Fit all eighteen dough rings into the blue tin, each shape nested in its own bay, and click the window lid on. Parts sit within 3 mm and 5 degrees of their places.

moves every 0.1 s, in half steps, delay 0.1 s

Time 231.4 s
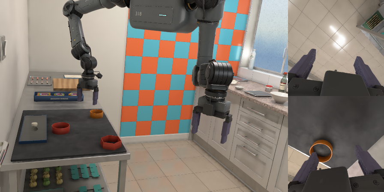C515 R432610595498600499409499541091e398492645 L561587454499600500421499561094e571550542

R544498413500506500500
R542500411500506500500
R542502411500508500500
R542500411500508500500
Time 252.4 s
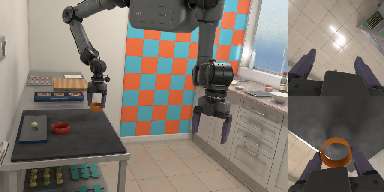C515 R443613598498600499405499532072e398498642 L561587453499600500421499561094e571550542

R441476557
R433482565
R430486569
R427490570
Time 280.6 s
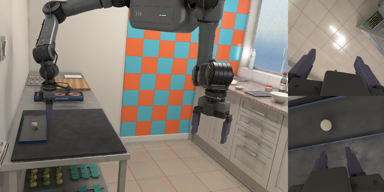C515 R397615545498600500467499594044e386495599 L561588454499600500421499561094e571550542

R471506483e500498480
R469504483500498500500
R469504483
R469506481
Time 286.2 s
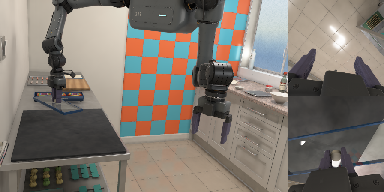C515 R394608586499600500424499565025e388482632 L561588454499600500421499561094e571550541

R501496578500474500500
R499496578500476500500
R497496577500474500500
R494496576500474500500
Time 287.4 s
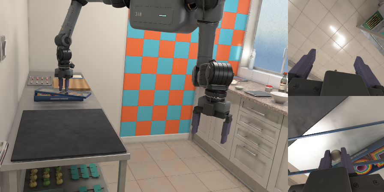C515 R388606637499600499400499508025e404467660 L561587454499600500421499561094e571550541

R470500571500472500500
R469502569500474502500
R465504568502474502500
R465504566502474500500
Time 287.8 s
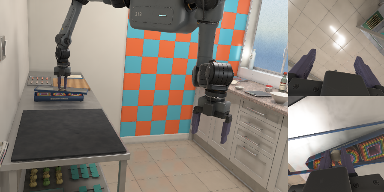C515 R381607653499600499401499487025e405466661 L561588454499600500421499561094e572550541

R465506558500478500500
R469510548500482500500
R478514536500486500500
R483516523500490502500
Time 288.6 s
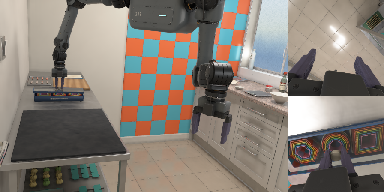C515 R372613667499600499406499467025e400473655 L561588454499600500421499561094e572550541

hold
hold
hold
R500502498
R502504500
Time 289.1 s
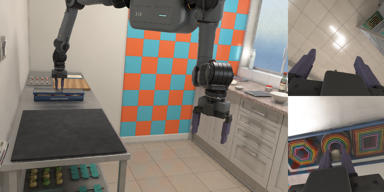C515 R372615667499600499406499467025e399475654 L561588454499600500421499561094e572550541

R502504500500500498500
R500504500
R498504500
R500504502
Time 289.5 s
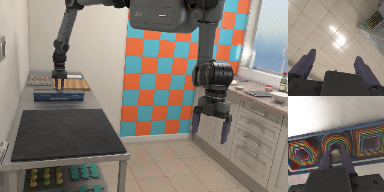C515 R372616667500600499406499467025e398476653 L561588454499600500421499561094e572550541

hold
hold
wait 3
R498500500
hold
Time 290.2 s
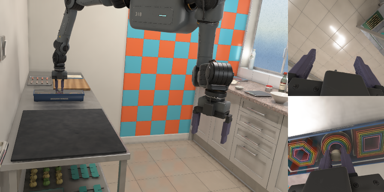C515 R372616667500600499406499467025e398476652 L561588454499600500421499561094e572550541

hold
R500502500
hold
R500502500
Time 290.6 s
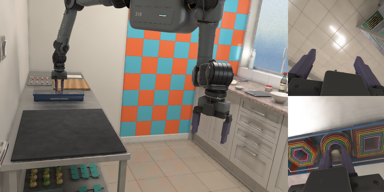C515 R372617667500600499406499467025e398477652 L561588454499600500421499561094e572550541

R500502502
hold
R500502500
R500502500
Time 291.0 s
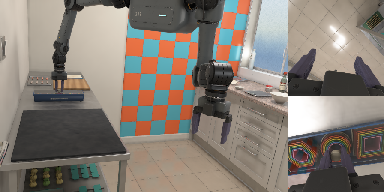C515 R372617667500600499406499467025e398477652 L561588454499600500421499561094e572550541

R500502500
R500502500
R500502500
R500502500
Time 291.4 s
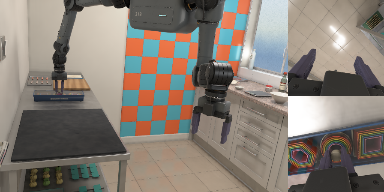C515 R372618667500600499406499467025e398478651 L561588454499600500421499561094e572550541

R500502500
R500502500
R500502500
R500500500
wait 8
R500502500
hold
R500504500
R500506500
hold
hold
R500508500
Re502510500
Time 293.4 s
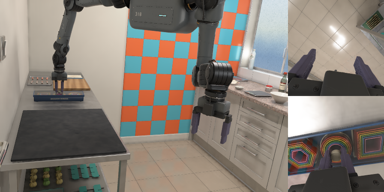C515 R372618667500600499406499467025e397478651 L561588454499600500421499561094e572550541

R500510500
hold
hold
R500512500
R500514500
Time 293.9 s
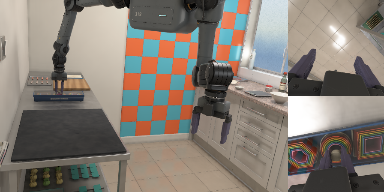C515 R372618667500600499406499467025e398479651 L561588454499600500421499561094e572550541

hold
R500500500
hold
hold
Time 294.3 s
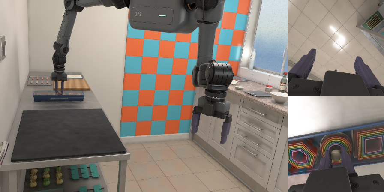C515 R372619667500600499406499467025e398479651 L561588454499600500421499561094e572550541

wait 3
R500498500
hold
hold
R500496500
hold
R500500500
hold
hold
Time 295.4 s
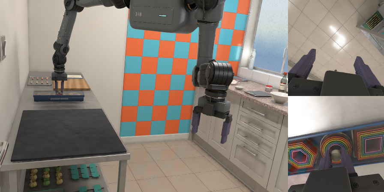C515 R372619667500600499406499467025e398479651 L561587454499600500421499561094e572550541

hold
hold
hold
R500500502500500500521
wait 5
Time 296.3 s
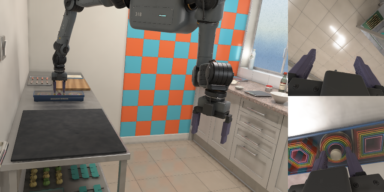C515 R372618667500600499406499467046e398479651 L561588454499600500421499561094e572550541

hold
hold
R500492500
R500480500
R500466500
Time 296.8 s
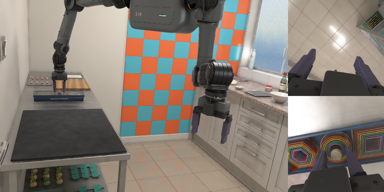C515 R372617667500600499406499467046e398478652 L561587454499600500421499561094e572550541

R500458498500500500540
R506454491500502500540
R514454481500506500540
R529458463498512500540
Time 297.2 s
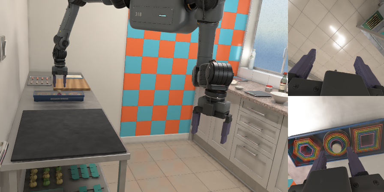C515 R373608666499600499405499468057e401469657 L561588454499600500421499561094e572550541

R540460447498518500530
R549464437500522500500
R554468432500522500500
R556472430500522500500
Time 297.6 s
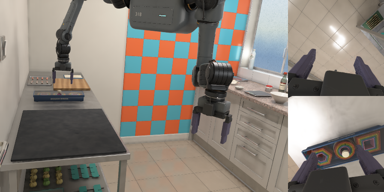C515 R382599654499600499402499482094e407459662 L561588454499600500421499561094e572550541

R556472430498524500500e521484517
R558474431498524498500
R556478432500522498500
R553480434500522500500
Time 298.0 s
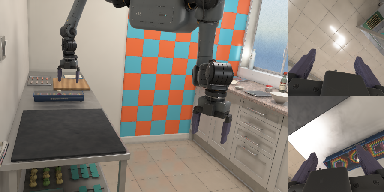C515 R395593639499600499400499500094e411455666 L561588454499600500421499561094e571549541

R548482439498520500500
R540486449498516500500
R532488458500514500500
R524492473500510500500
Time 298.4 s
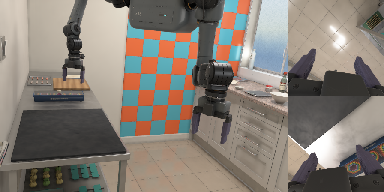C515 R405589626498600499401498514094e411455666 L561588454499600500421499561094e571550542

R516496481500506500500
hold
hold
hold
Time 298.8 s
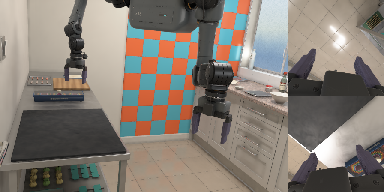C515 R408588623498600499402498518094e410456665 L561587454499600500421499561094e571550542

R500500500
hold
hold
hold
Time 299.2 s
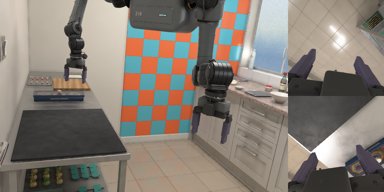C515 R408588623498600499402498518094e410456665 L561588454499600500421499561094e571550542

hold
hold
hold
hold
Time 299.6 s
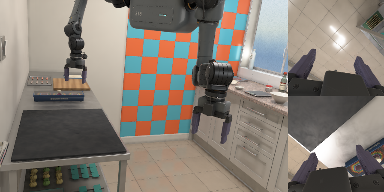C515 R408588623498600499402499518094e410456665 L561588454499600500421499561094e571550542

done
